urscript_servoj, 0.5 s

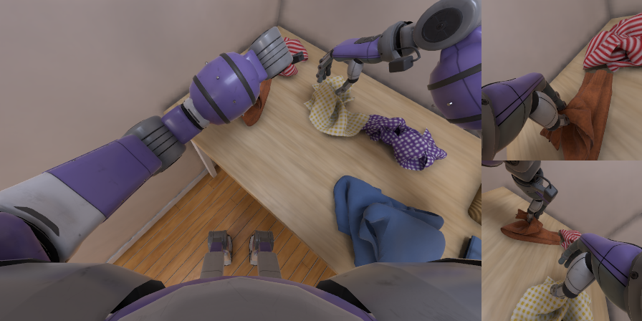R joints 56 56 -26 108 70 -71 -8, 504 -246 937, 0 0 -100, 78 63 0, 45, tips 15 17 125, 21 76 125, 4 77 125, -12 77 122. L joints 68 0 -54 84 -2 -103 76, 550 -20 865, 0 0 -100, -88 -48 0, 3, tips 15 -33 125, 22 -51 126, 3 -51 125, -12 -47 122. Torso joints 440. Base. Head 0 69. Camera 138 0 1298, 36 0 -93, 0 -100 0
servoj([0.9740, 0.9755, -0.4491, 1.8888, 1.2174, -1.2320, -0.1419]) # right
rq_move(137) # right
set_thumb([0.015, 0.017, 0.125]) # right
set_index([0.021, 0.076, 0.125]) # right
set_middle([0.004, 0.077, 0.125]) # right
set_ring([-0.012, 0.077, 0.122]) # right
servoj([1.1946, 0.0072, -0.9440, 1.4656, -0.0316, -1.8013, 1.3252]) # left
rq_move(247) # left
set_thumb([0.015, -0.033, 0.125]) # left
set_index([0.022, -0.051, 0.126]) # left
set_middle([0.003, -0.051, 0.125]) # left
set_ring([-0.012, -0.047, 0.122]) # left
set_torso([0.440])
set_base([0.000, 0.000, 0.0000])
set_head([-0.0008, 1.1989])

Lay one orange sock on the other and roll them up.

servoj([0.8857, 1.0549, -0.3948, 1.9065, 1.2567, -1.1749, -0.1543]) # right
set_thumb([0.015, 0.018, 0.125]) # right
set_index([0.021, 0.077, 0.125]) # right
set_ring([-0.013, 0.076, 0.121]) # right
servoj([1.3458, -0.0647, -1.0139, 1.2315, 0.0774, -1.7099, 1.3772]) # left
rq_move(255) # left
set_thumb([0.019, -0.064, 0.112]) # left
set_index([0.019, -0.031, 0.117]) # left
set_middle([0.004, -0.043, 0.121]) # left
set_base([0.000, 0.000, -0.0002])
set_head([-0.0002, 1.1976])
